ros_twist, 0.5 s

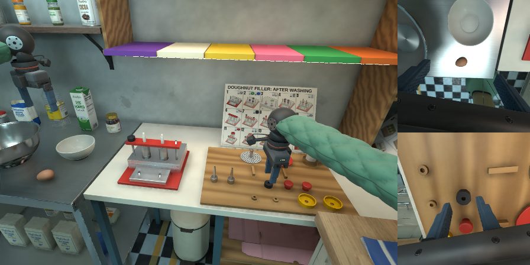R 823 -348 63, 0 0 -100, 94 35 0, 42. L 674 458 270, 0 0 -100, 0 -100 0, 110. Base. Camera 202 -290 551, 83 28 -49, 32 -95 1

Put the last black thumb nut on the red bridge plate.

right_twist: {linear: {x: -0.001, y: -0.003, z: -0.044}, angular: {x: 0.00, y: 0.00, z: 0.02}}
right_gripper: {position: 0.042}
left_twist: {linear: {x: 0.000, y: 0.000, z: 0.000}, angular: {x: 0.00, y: 0.00, z: 0.00}}
left_gripper: {position: 0.110}
cmd_vel: {linear: {x: 0.000, y: 0.000}, angular: {z: 0.000}}
